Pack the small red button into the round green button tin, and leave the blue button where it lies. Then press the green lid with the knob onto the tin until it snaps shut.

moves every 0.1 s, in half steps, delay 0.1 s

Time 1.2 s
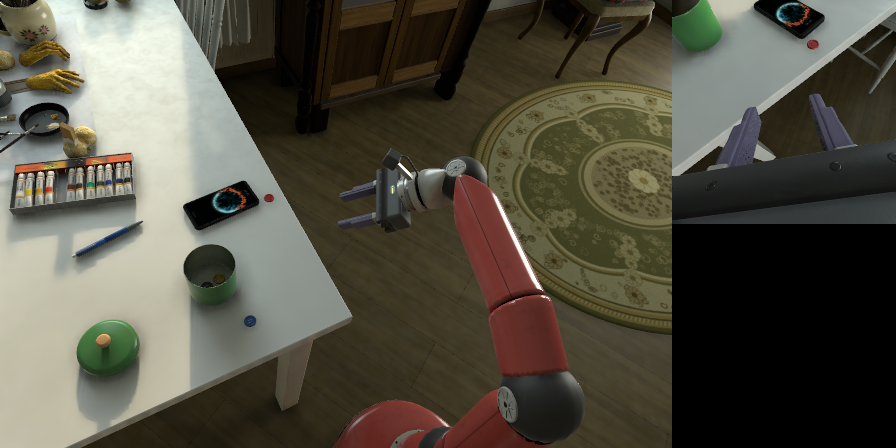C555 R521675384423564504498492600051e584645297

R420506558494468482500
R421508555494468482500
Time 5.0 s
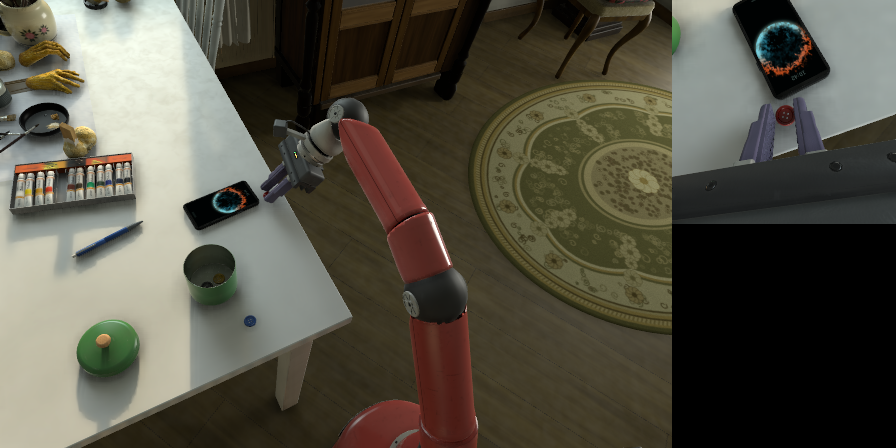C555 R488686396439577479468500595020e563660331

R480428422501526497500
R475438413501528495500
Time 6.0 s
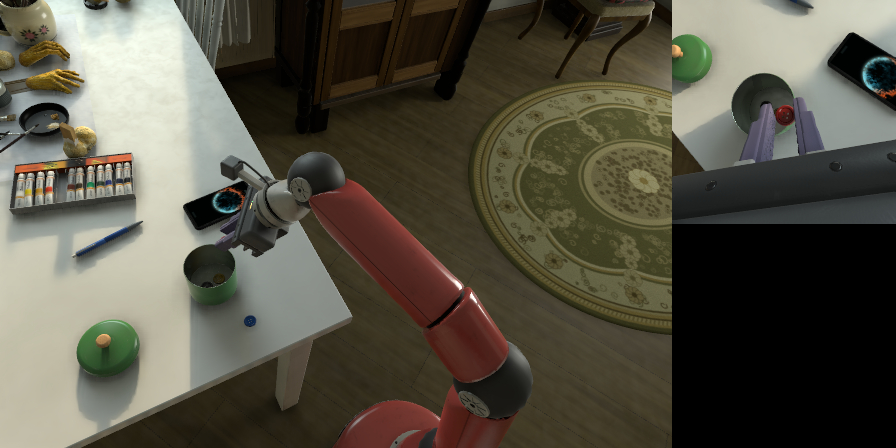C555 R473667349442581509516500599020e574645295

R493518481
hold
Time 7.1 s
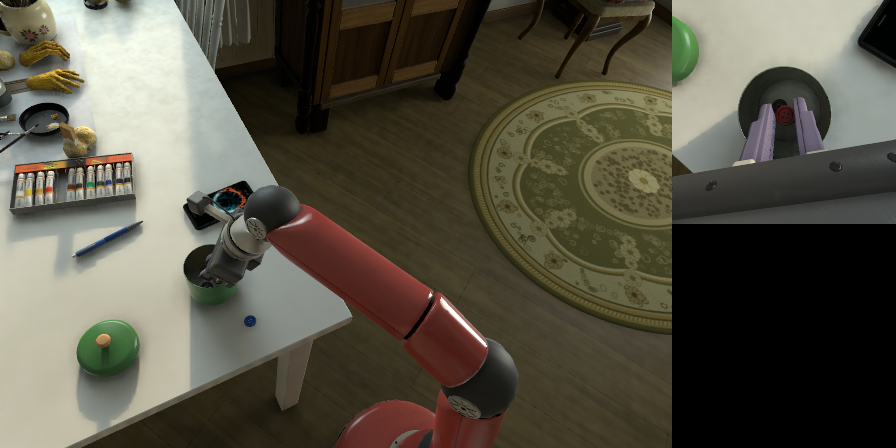C555 R468682348457590507518500598020e565648299

R491530501499500494500
R497516502
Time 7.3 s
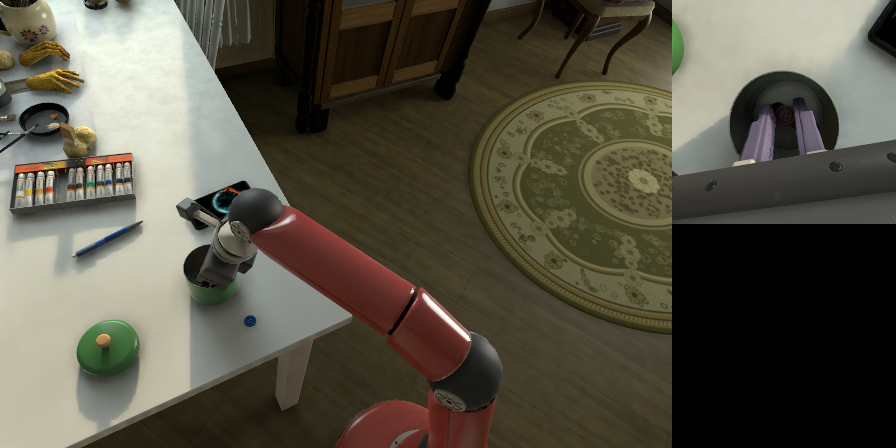C555 R466687348461592507518500598020e563648300

R500508500500500500515
R503502501500500500508
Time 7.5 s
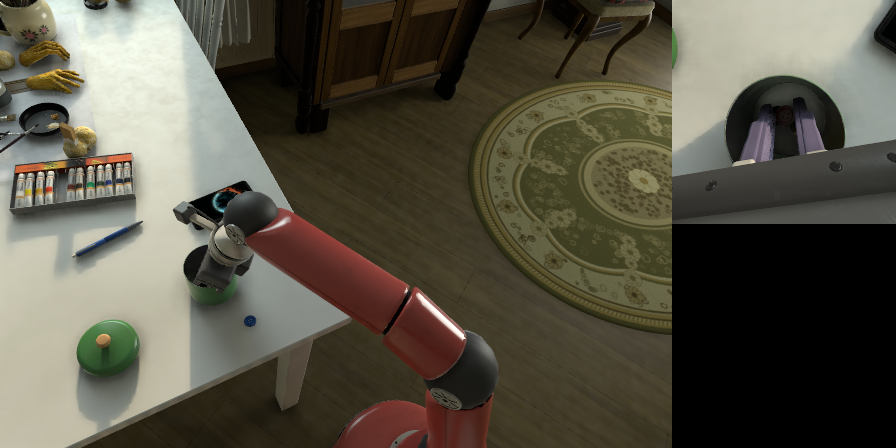C555 R466688348462592507518500598020e563649300

hold
hold
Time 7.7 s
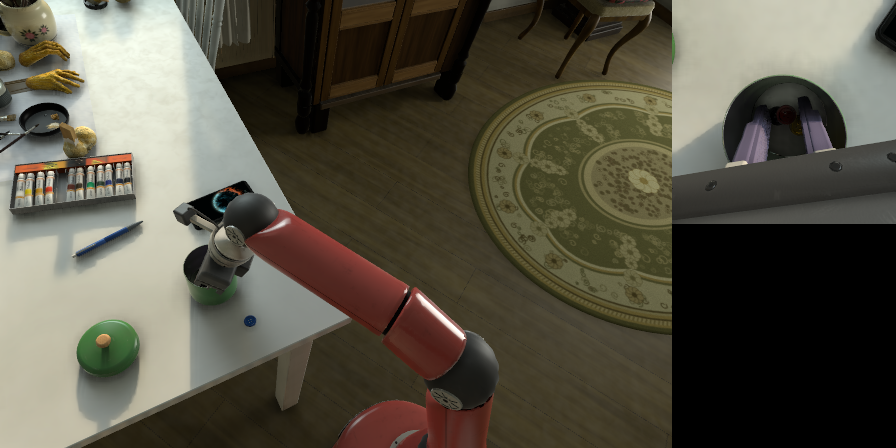C555 R466689348462592507518500598028e563649300

hold
hold
R510474497501500506500
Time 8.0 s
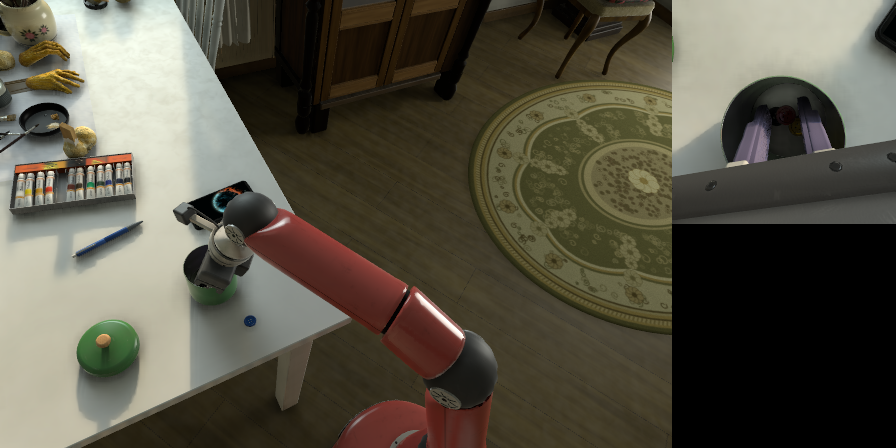C555 R466689348462592507518500598028e563649300

R516450495503500512500
R523422491504500519500
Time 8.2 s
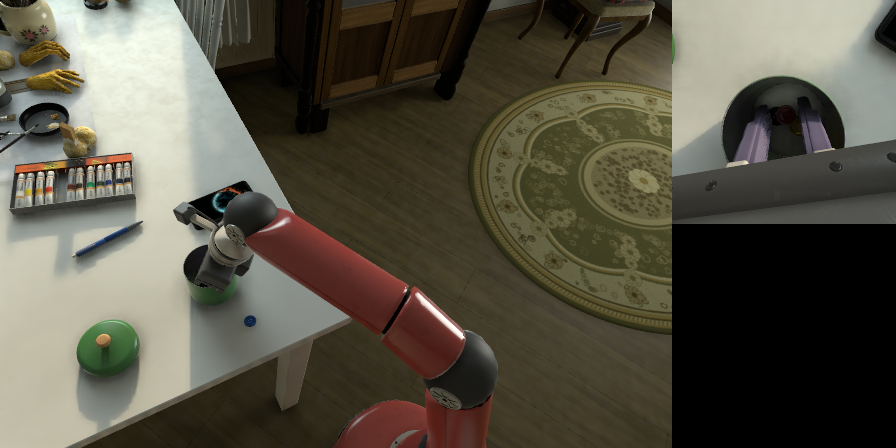C555 R467684348458591507518500598028e565648299

R519412484504498523500
R491420461503494521500
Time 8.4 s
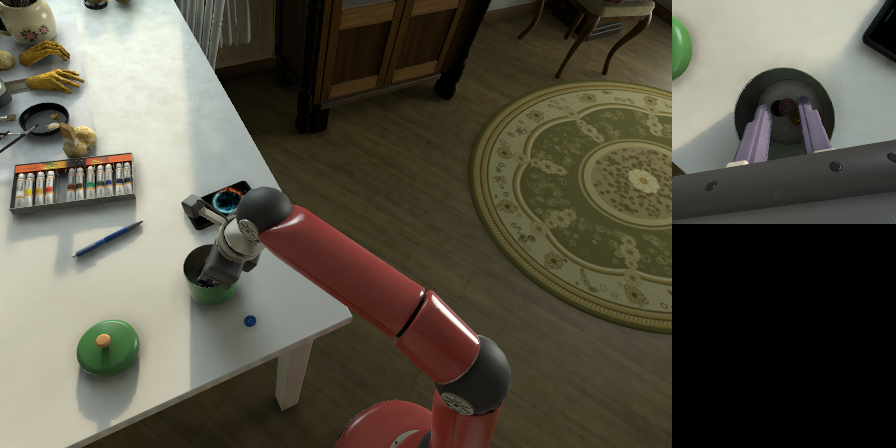C555 R469675347451587509517500599028e569646297

R455440438501488513508
R426466425501484509500
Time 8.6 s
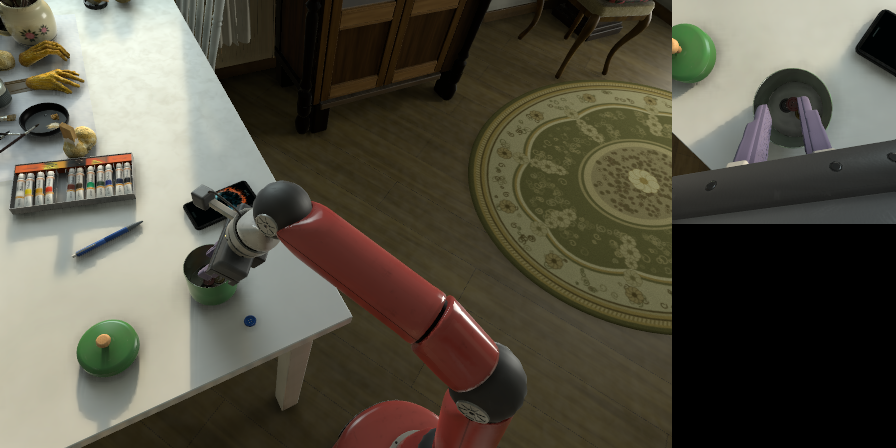C555 R465669341446584507514500599029e569646296

R417482421501480509515
R414496420500478512500
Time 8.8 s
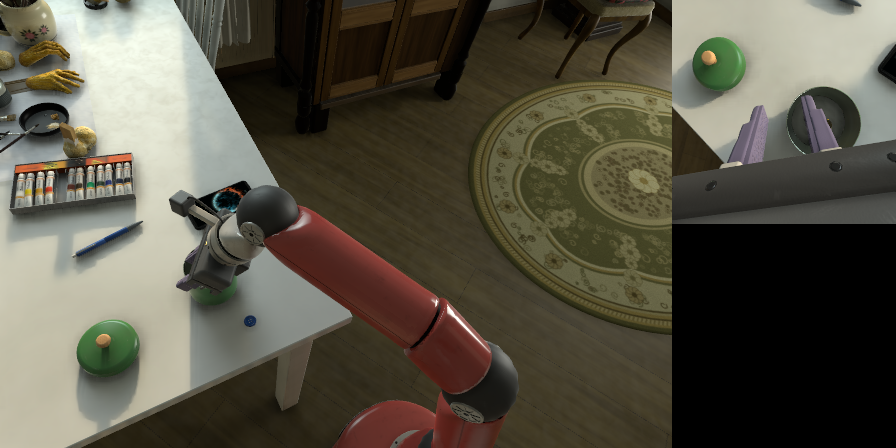C555 R459667335444583505509500600043e565648297

R414508423500478512500
R418522430500478512500
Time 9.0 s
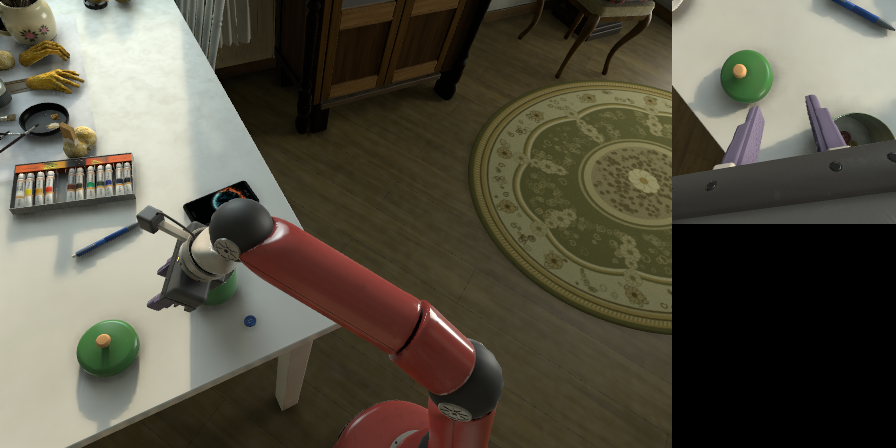C555 R449667327441581500501501600044e560649297

R428532440500480512500
R448536458501486509500
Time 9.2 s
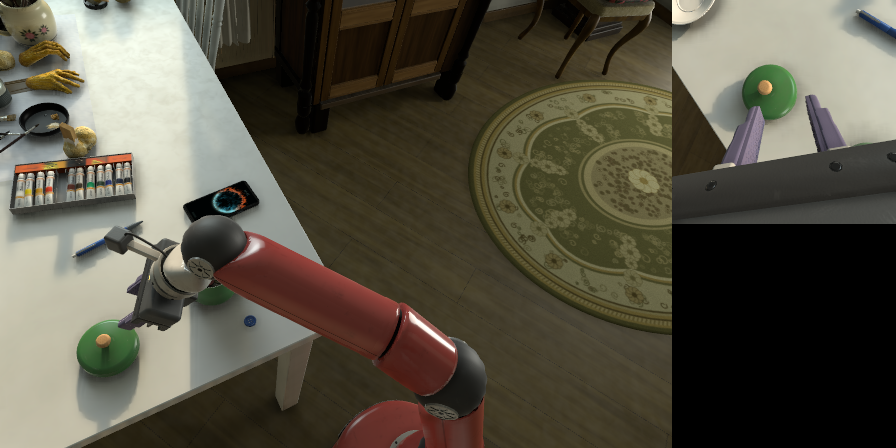C555 R439671318438578494491500600044e556650298

R471534478
R490520490499498503500
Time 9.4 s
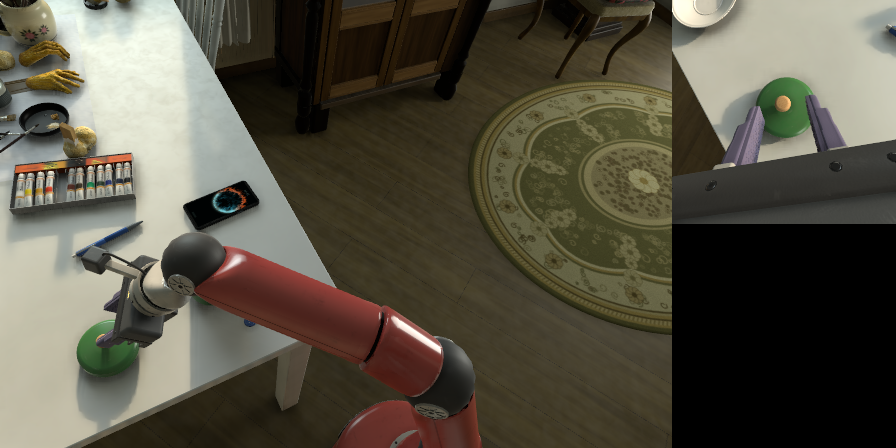C555 R435675316437577493489500599044e554651298

R498506497
hold
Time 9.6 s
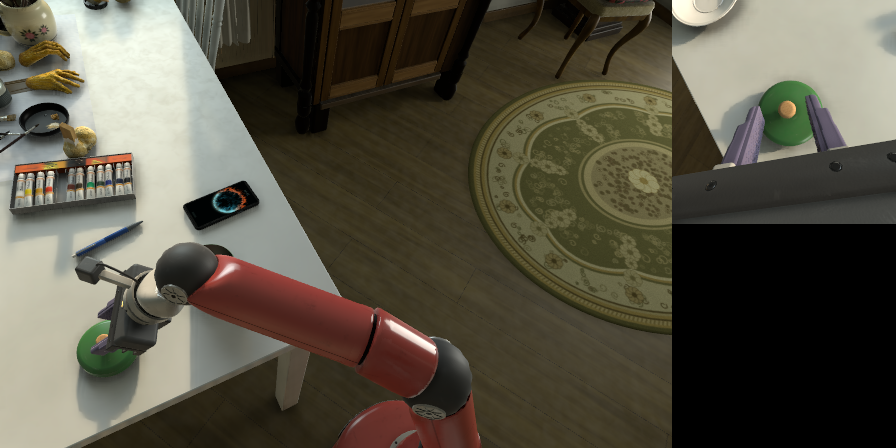C555 R435676315436577493488500599044e555651298

hold
R497510499
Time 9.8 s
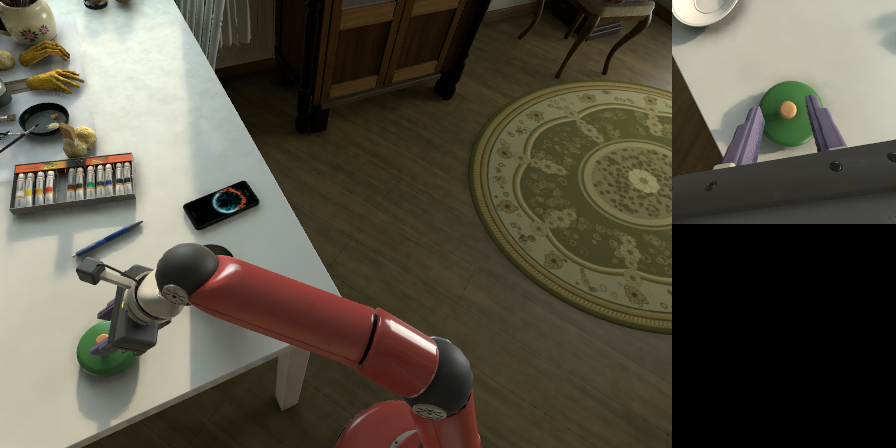C555 R435676315436577492488500599044e555651298

R491522501500500500497
R490526499500500500507
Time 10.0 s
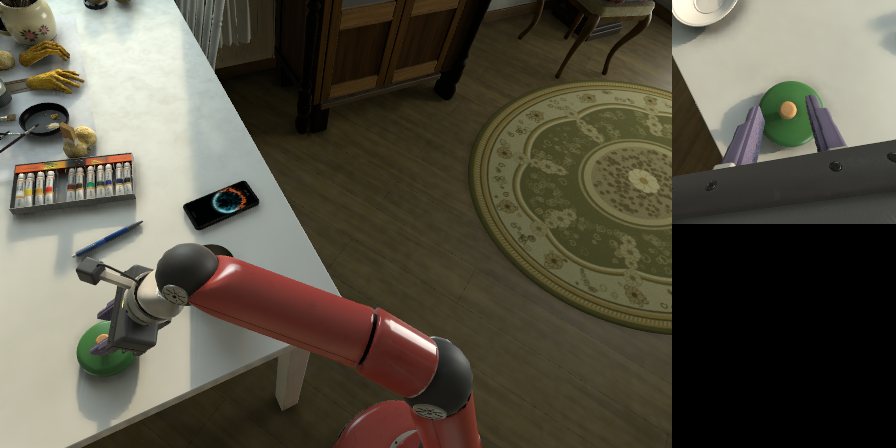C555 R434678315436577492488500599044e554651298

R495520499500500500506
R499514498
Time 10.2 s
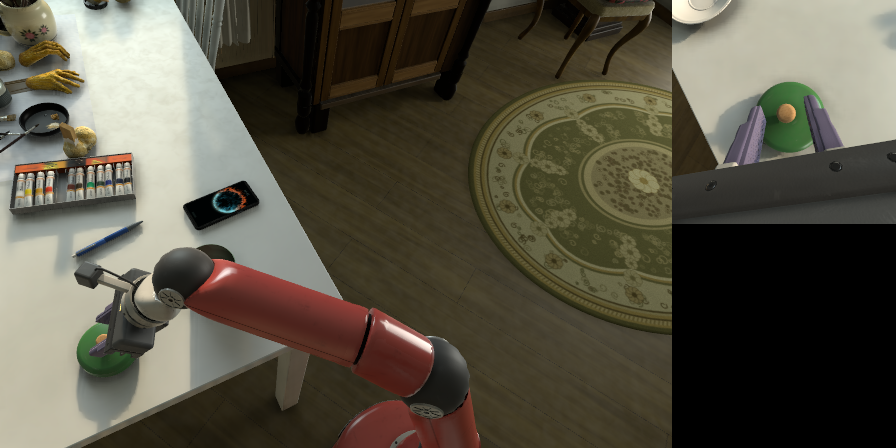C555 R433680315436577492488500599041e554651298

R500512500
R500510500
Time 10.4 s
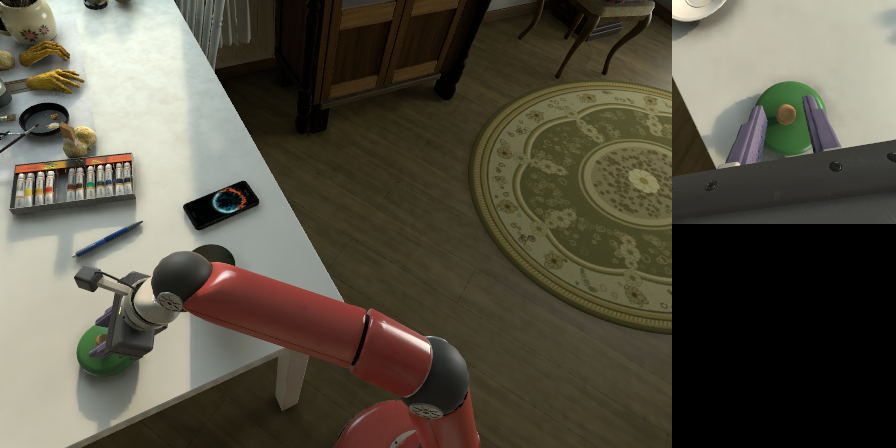C555 R432682315436577492488500599038e553651298

R502508499
R502504499
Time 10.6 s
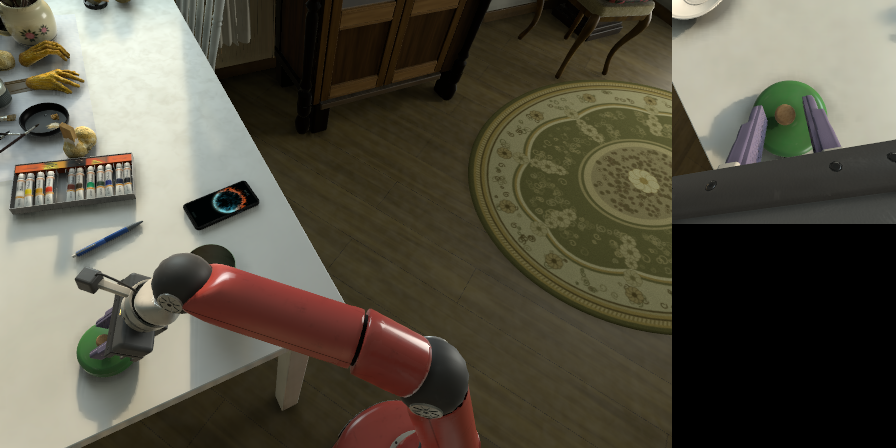C555 R432683315436577492488500599038e553651298

R502500499501500502503
hold
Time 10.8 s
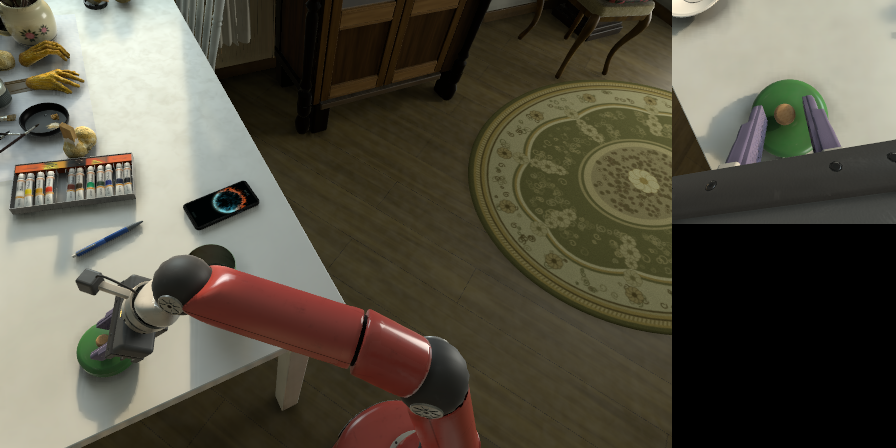C555 R432684315436577493488500599041e554651298

R502496499500500500468
hold
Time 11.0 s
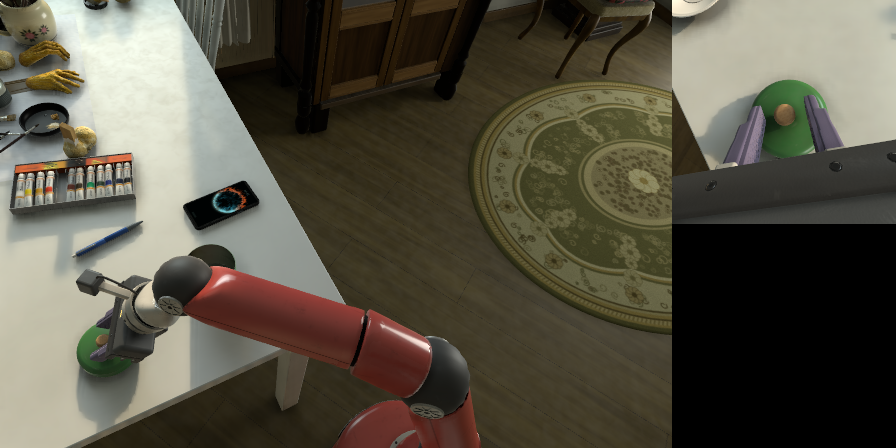C555 R432684315436577493488500599038e554651298

hold
hold
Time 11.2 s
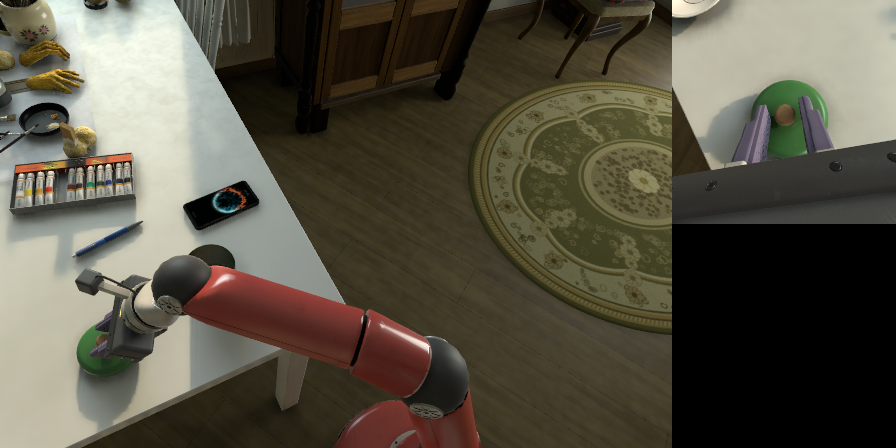C555 R432684315436577493488500599021e553651298

R504498500
hold
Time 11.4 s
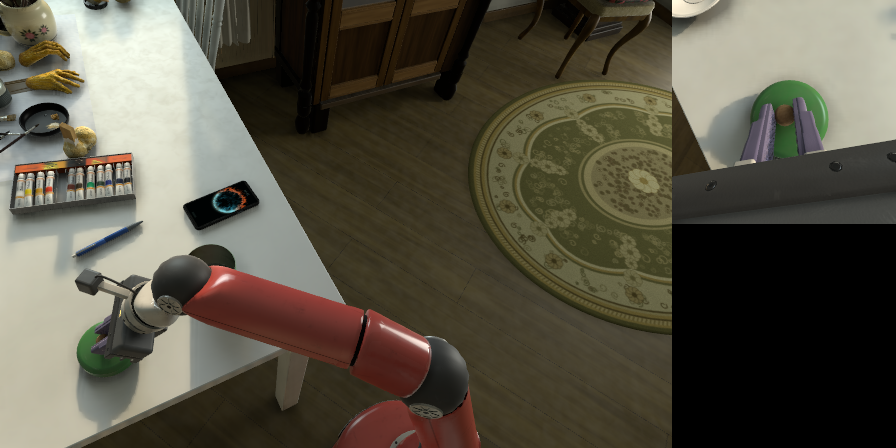C555 R432684315436577493488500599020e554651298

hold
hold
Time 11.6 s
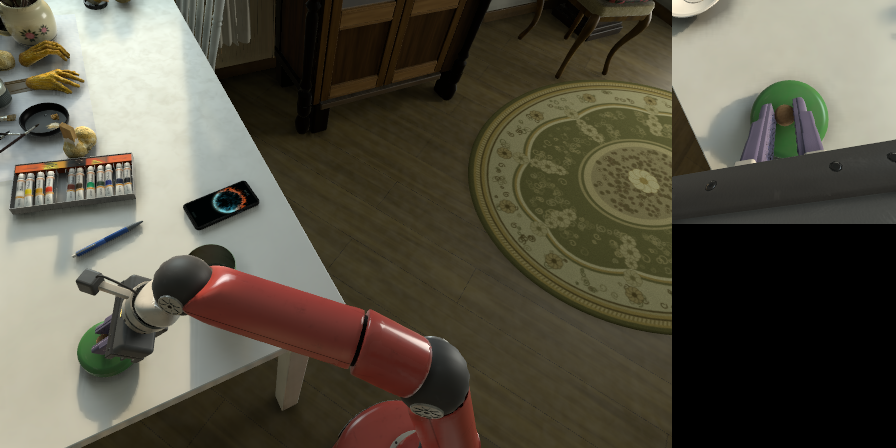C555 R432684315436577492488500599020e554651298

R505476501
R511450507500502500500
